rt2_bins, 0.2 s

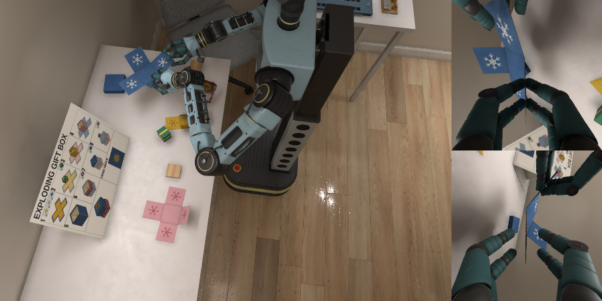R 477 -73 963, 83 47 -31, 24 20 95, 34, tips 19 -26 131, 19 25 131, -19 25 131, -19 -25 131. L 500 57 973, 71 -27 -65, -49 47 -73, 0, tips 19 3 130, 19 -8 130, -19 -8 129, -19 4 130. Base. Camera 165 760 2118, 3 -37 -93, -99 -13 2

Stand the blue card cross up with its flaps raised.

0 136 132 125 130 130 128 175 128 128 128 128 128 128 128 128 128 128 128 128 128 128 128 128 128 128 255 128 128 128 128 128 128 128 128 128 128 128 128 128 128 128
